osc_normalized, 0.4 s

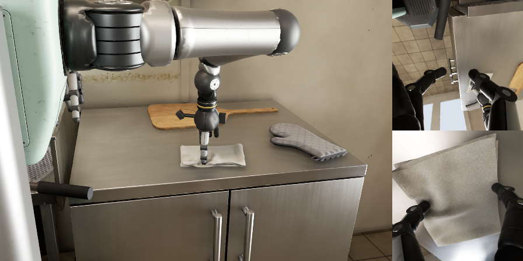R 450 -508 26, 11 -5 -99, 93 -36 12, 126, tips 0 -56 145, 23 63 148, 0 94 136, -23 95 135. L 290 -145 249, 12 -21 -97, 97 -16 16, 36, tips 0 28 145, 23 -102 130, 0 -26 147, -23 -103 129. Camera -601 -224 521, 91 -21 -37, -22 -97 2

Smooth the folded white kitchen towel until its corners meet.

[0.003, 0.009, -0.002, 0.005, -0.007, 0.042, -0.99, 0.000, 0.000, 0.000, 0.000, -0.051, 0.001, 0.000, 0.000, 0.000, 0.000, 0.000, 0.000, 0.000, 0.000, 0.000, 0.000, 0.000, 0.000, 0.43, 0.000, 0.000, 0.000, 0.000, 0.000, 0.000, 0.000, 0.000, 0.000, 0.000, 0.000, 0.000]
